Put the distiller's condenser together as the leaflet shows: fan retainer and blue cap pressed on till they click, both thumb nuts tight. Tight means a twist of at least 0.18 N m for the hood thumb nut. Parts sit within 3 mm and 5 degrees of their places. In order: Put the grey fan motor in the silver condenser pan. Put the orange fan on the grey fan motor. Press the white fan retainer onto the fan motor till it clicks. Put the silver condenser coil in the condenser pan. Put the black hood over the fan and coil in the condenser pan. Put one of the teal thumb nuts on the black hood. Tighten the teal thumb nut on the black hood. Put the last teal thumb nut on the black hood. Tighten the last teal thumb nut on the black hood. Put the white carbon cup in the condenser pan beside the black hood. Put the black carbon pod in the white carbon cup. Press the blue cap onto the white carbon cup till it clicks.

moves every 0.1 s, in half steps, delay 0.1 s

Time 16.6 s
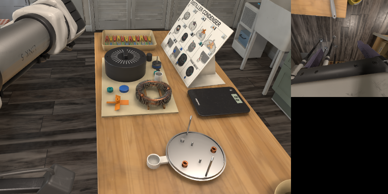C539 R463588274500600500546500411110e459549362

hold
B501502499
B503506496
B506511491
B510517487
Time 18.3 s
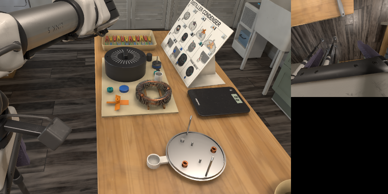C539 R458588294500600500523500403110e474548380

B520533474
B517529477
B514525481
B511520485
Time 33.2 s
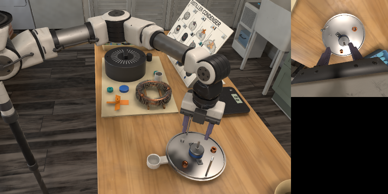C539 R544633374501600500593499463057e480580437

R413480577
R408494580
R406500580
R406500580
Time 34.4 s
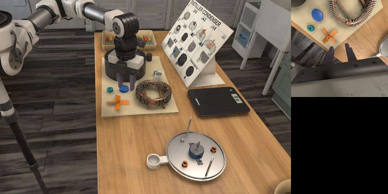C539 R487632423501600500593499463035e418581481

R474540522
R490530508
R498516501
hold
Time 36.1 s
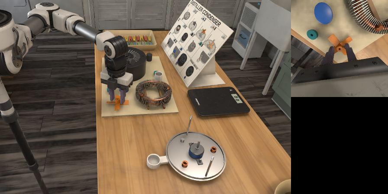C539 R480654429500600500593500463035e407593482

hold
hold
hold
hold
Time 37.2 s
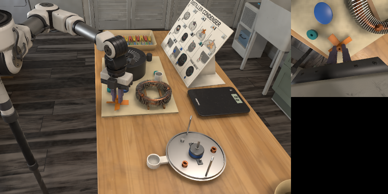C539 R480654429500600500593500463016e407593482

R510440492e516474500
R521422482e533466498
R542414465502498500500e568456492
R562418447502496500500
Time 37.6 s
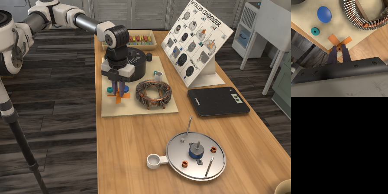C539 R482642427500600500593500463016e410588482

R578434433500494500500
R589452425500494500500
R594468420500492500500
R595482416500492500500
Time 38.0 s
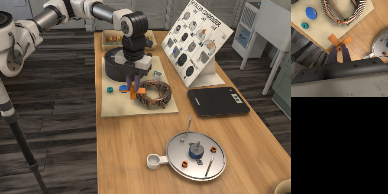C539 R498627414500600500594500467016e434578476

R597494417500492498500
R597500417499492498500
R597504417499492498500
R599508417500492498500
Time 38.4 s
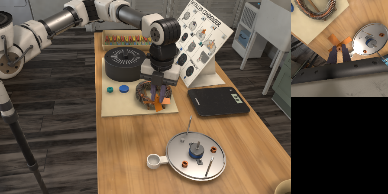C539 R519625396499600500596501473016e458575462

R599512417500492498500
R594516420500494498500
R581524431500496498500
R565530446
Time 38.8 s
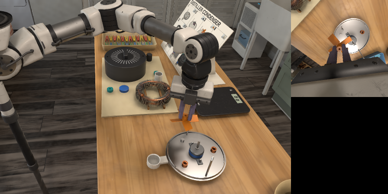C539 R539626378499600500598501478016e477575441

R541532469
R520528486
R507518498
R502506500
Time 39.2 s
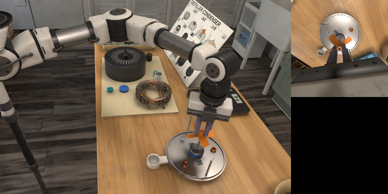C539 R549632370500600500598500479016e483578431

hold
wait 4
R500502500
R500506500
R498510500
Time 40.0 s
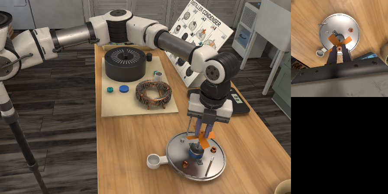C539 R549633370500600500598500479016e483579431

R498512500500502500500
R500512500
R500510500
R500510498
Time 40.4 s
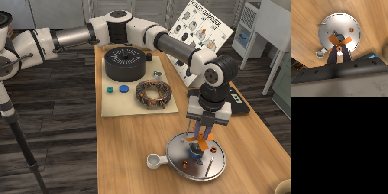C539 R549635370500600500597500478016e483580431

R500512500
R500512500
R500512500
R500512500
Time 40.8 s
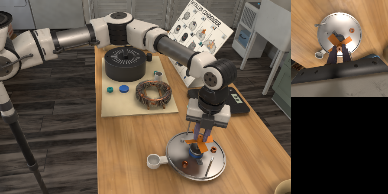C539 R549638370500600500598500478016e483581431

R500510500
R500510500
R500510500
R498510500
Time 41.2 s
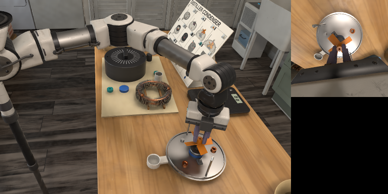C539 R549640370500600500598500478016e483582431

R500510500
R500512500
R500512500
R500512500
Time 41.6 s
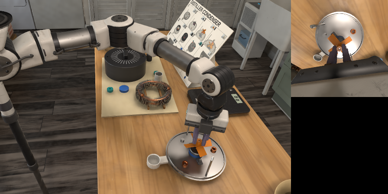C539 R549642370500600500598500478016e483583431

R500510500
R500508500
hold
hold
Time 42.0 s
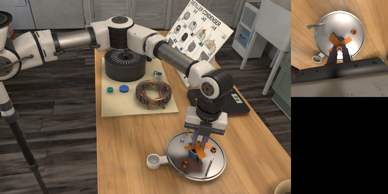C539 R549644370500600500598500478016e484584431

hold
hold
R500502500500500500514
R500502500500500500512
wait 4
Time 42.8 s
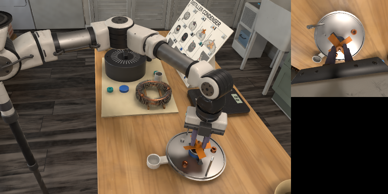C539 R549645370500600500598500478030e483584431

hold
hold
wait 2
R500484500
R500464502
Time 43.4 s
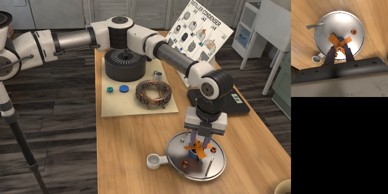C539 R549644370500600500598500478028e484584431

R495444513
R488432532500500500503
R475440566
R464458596
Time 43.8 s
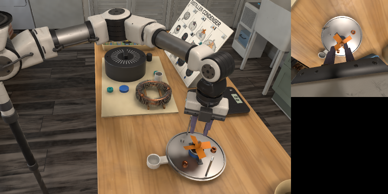C539 R547632374501600500597499478028e482579434

R458476613500502502500
R457490615500504502497e434504585
R455498615500504500500
R455500617500504500500
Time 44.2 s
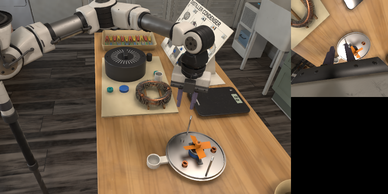C539 R538628398500600500597500476031e469576452

R454500619500504502500
R455500617500504502505
R455504617502504500500
R457506617502504500500
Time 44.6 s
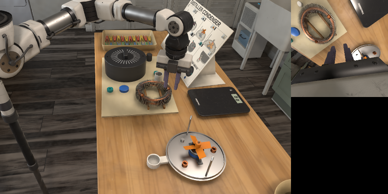C539 R528628424500600500596499473026e452577467

R457510615500504500500
R457514615500504500500
R456524613
R460534605
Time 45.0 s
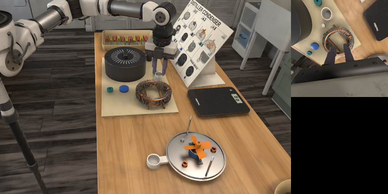C539 R518630449501600500595499470026e434579476

R469546583
R477550558
R488544532
R495530513
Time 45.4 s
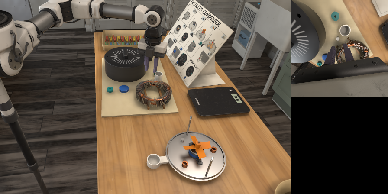C539 R512640465500600500595500470026e423584480

R500516502
R500506500
hold
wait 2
R500512502500506500500e502514500
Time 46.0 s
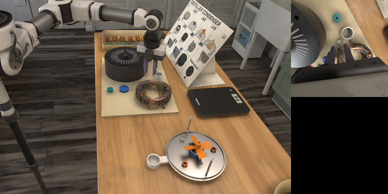C539 R511643466500600500595500470026e422586480

R501528502500512500500
R501544502500512500500
R500552502
R500548500500502500500
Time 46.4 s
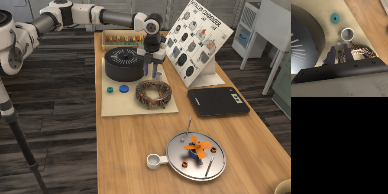C539 R511649466500600500593500464026e422590480

R500538500
R500522500
R500506500
hold
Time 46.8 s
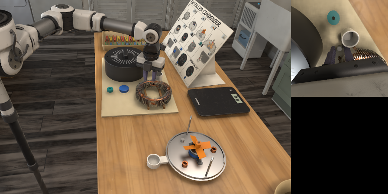C539 R511657466500600500593500463026e423593480

R500498500500500500474
hold
R500500500
hold
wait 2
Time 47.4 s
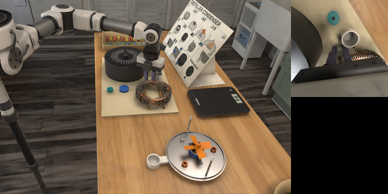C539 R511657466500600500593500463015e423593480

hold
hold
R500484500
R500466500
R500442500
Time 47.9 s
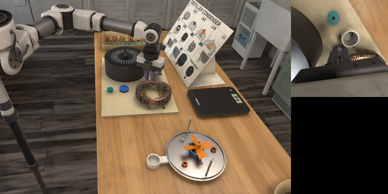C539 R511656466500600500593500463014e423593480

R501424496
R509410480
R517406457
R528422429500504502500
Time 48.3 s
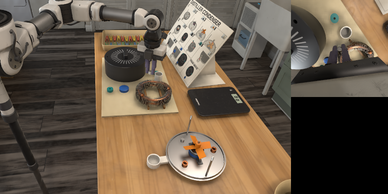C539 R512640464501600500593499463014e423585480

R535446408500506500500
R540472395500506500500
R542488389500508500500
R545496385500508500500e577498463
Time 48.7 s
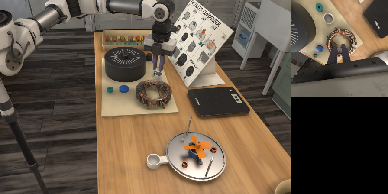C539 R519628446500600500592500460014e435578476

R544500387500508500500e578506459
R542500387498508500500e577500453
R542500387498508500500e577494447
R542502387500508500500e576498441
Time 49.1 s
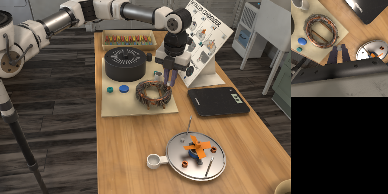C539 R529627421500600500589500455014e452577467

R542502387500508500500e576500434
R544504387500508498500
R544504389500508498500
R541508391500506500500
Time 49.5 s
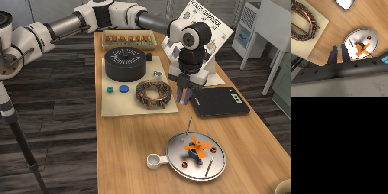C539 R538627397500600500586501449014e468577452

R538514394498506500500
R534522412
R527526432
R514526460500500498500
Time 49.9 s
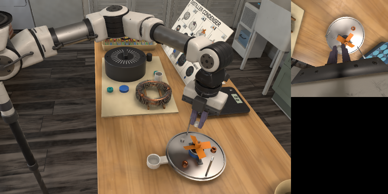C539 R547630375499600500584500446014e481578435

R504524484
R500516498
hold
hold
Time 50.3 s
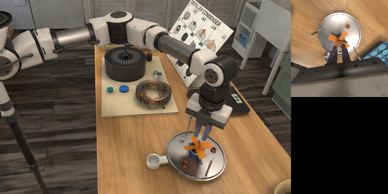C539 R549635370500600500584500446014e483580431

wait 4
R500502500
R500506500
R500510500
R500512500
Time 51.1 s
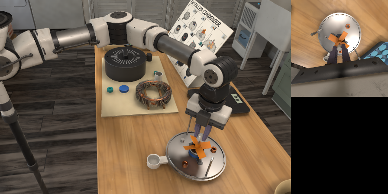C539 R549636370500600500584500446014e483580431

R500512500
R500510500
R500510500
R500510500
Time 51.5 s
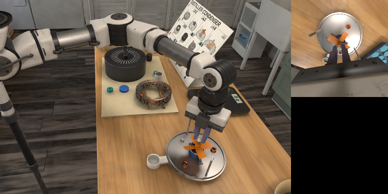C539 R549638370500600500584500446014e483582431

R500512500
R500512500
R500512500
R500510500
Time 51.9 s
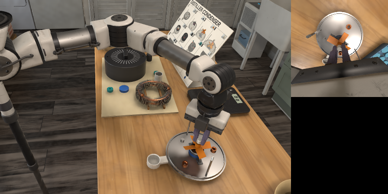C539 R549641370500600500584500446014e483583431

R500512500
R500516500
R500518500
R498518500
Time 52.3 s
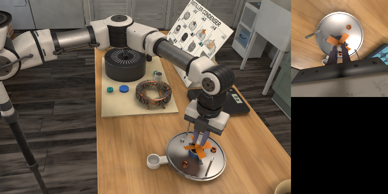C539 R549641370501600500584499446014e483583431

hold
hold
R500510500
R500502500500500502514
R498500500
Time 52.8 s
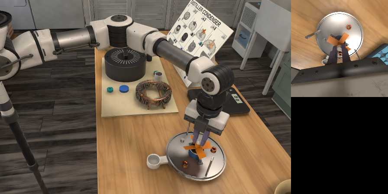C539 R549641370501600500584499446014e483583431

hold
hold
R500500500
hold
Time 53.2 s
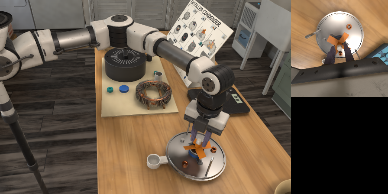C539 R549641370500600500584500446028e483583432

hold
hold
R500484502
R498468510
R490456531
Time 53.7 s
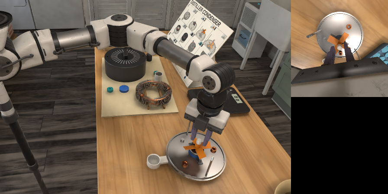C539 R549639370500600500584500446028e483583432

R483450553500500500512
R474456580500502500500
R467468601500504500500
R464482613500504502500
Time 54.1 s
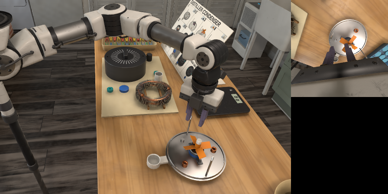C539 R544630384501600500583499445039e478578440

R463490615500504502500
R463498617500504500500e433506572
R463506615500506500500e430510567
R462514612e432516559
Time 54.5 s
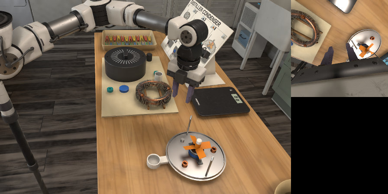C539 R536628408501600500582499442040e464577457

R465522607501504502500
R471534585
R479542561
R489536534
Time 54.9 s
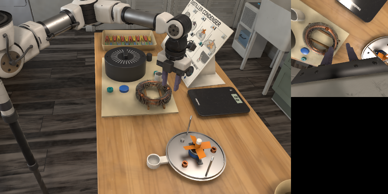C539 R529634429500600500580500440040e450581468

R496528516
R499516504
hold
hold
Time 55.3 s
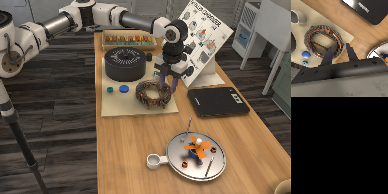C539 R528639432500600500580500440040e447584470

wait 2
R500512500
R500528500
R500544500
R500552498
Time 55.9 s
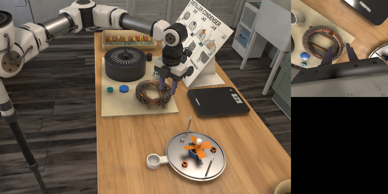C539 R528643432500600500580500440040e447585470

R500548498
R500538500
R500520500
hold
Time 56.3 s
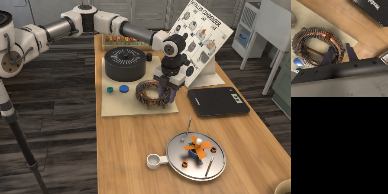C539 R528652432500600500580500440040e447590470

hold
R500500500500500498460
hold
hold
hold
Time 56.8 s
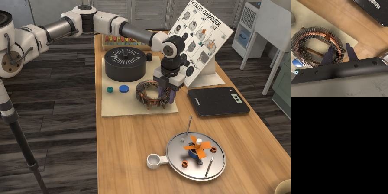C539 R528652432500600500580500440035e447590471

hold
hold
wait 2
R500484500
R500464498
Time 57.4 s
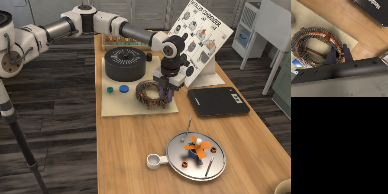C539 R528652432500600500580500440023e447590471

R505436489
R512414476
R524406452
R534414430501498502500
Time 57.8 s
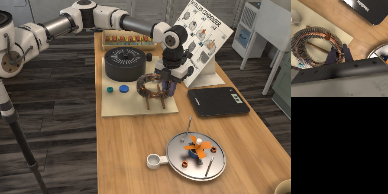C539 R529640430501600500580499440023e448584470

R543432410501496502500
R549452395500496500500
R553472387500496500500
R553484387500496500500
